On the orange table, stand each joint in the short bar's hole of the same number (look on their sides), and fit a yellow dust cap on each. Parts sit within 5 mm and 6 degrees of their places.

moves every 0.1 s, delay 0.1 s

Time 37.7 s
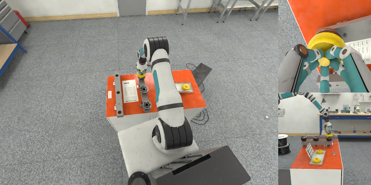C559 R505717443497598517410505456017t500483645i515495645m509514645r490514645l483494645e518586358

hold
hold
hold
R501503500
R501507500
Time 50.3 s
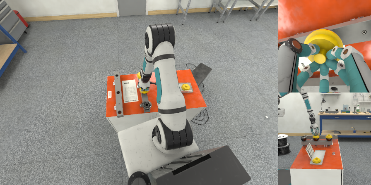C559 R510721398497599516411505455019t500470645i517497644m507508641r492509642l481500645e518566348

R518474502500505500500t500486501i517493501m513520504r487519503l484490501
R534478505500508500500t500487501i518492502m514521504r486519503l483491502
R547486508501510500500t500489501i516493502m512517503r489516502l486493502
R553493509501511500500t500494501i510496501l491496501
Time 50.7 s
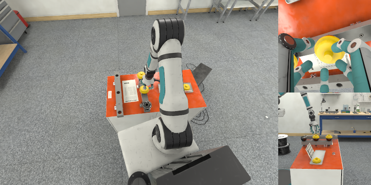C559 R523712401499599517407505464064t500454646i536489646m522530646r478530646l463489647e526560345

R555498509501512500500t500498500
R555500509501512500500t500501500
R556500509501512500500t500502500i501499500m501501500r499502500
R556499510501512500500t500503500l500499500
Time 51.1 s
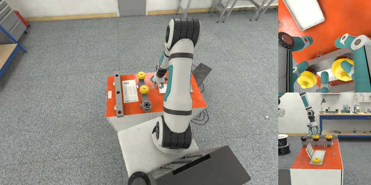C559 R546712405502598518402505482073t500452647i541487647m525535647r475535646l458487647e539561345

R555499508500511499500
R553499508500511499500t500503500
R553499508501511499500
R554500509501510499500
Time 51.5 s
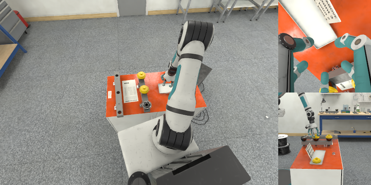C559 R569712408505598518400505498072t500456647i542486647m526535647r474536646l458486647e551564345

R554499509501509499500
R553498509501509499500
R553498510501509499500
R553500511501509499500
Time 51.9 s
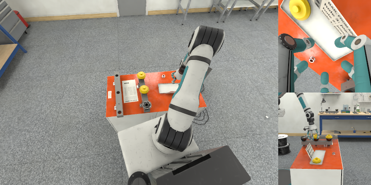C559 R592712413508598518401506512071t500456647i542486647m526535647r474536646l458486647e562570345

R553504510501508499500
R551509509501507499500
R545521510501506499500
R537533511501505499500
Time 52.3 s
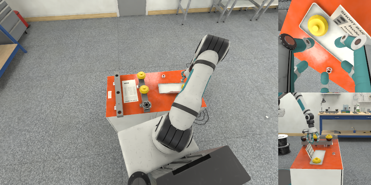C559 R614717417510598518403506522071t500456647i542486647m526535647r474536646l458486647e572582346

R524542510
R513544508
R505537505
R502526503
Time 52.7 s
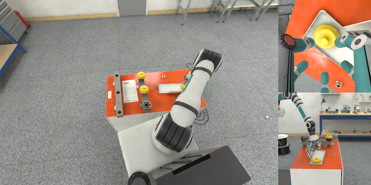C559 R622735421511598518403506525071t500456647i542486647m526535647r474536646l458486647e576601350

R500512501
R499503499501501500500
R499499499
R499499499500500500500
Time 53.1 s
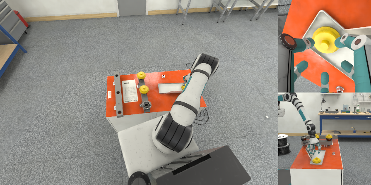C559 R622738421511598518404506526071t500456647i542486647m526535647r474536646l458486647e577604350

R499499499
R499501499t500502500i498501500m498498500r500499500l502501500
R501510501t500505500i495502500m496495500r503496500l506502500
R503520503t500508500i492503500m495493500r505493500l509503500
